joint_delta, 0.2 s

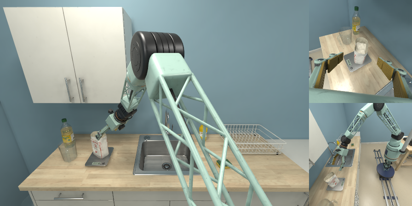R joints -25 44 89 70 21 89, 942 553 271, 39 56 -73, 82 -58 0, 139. Torso joints 258. Base. Camera 73 210 819, 94 0 -34, 0 -100 0

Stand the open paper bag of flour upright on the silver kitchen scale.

done
